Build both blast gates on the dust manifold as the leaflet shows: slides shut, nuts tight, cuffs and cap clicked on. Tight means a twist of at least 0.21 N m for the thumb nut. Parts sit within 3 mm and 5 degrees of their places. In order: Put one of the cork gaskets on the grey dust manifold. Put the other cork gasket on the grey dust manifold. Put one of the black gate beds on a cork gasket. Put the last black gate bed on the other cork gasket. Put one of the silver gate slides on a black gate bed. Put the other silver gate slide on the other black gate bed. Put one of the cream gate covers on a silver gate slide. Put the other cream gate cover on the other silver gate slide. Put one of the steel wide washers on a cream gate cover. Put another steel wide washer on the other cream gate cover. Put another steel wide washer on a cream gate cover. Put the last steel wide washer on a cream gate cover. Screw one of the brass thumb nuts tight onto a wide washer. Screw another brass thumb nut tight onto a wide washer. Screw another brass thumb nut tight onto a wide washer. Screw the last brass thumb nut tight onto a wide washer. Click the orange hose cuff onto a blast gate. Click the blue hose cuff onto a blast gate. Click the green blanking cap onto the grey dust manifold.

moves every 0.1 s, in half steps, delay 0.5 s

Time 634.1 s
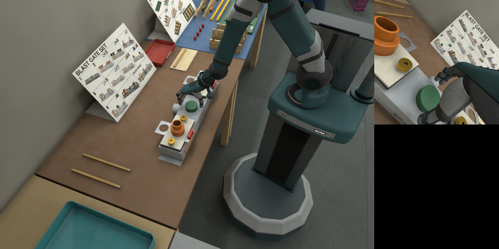C551 R496714457501600503404500529084t515498624i524597626m507596625e557580440

R511474496
hold
R500500500
hold
hold
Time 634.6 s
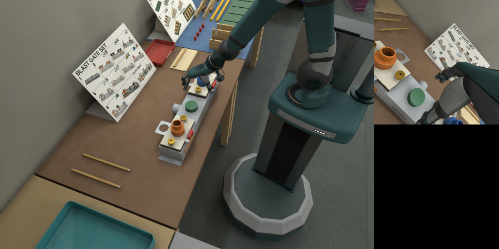C551 R504692455501600503404500529096t515489623i524604625m507605625e582569431

hold
hold
hold
hold
hold
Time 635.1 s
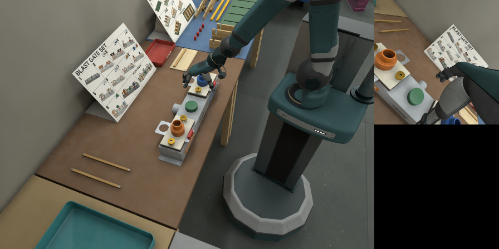C551 R504690455501600503404500529096t515488623i524606624m507606625e584569430

hold
hold
hold
hold
hold
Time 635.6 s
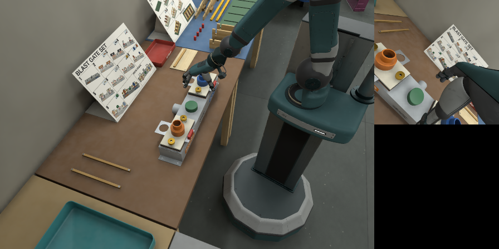C551 R504691455501600503404500529096t515488623i524606624m507606625e584569430

done
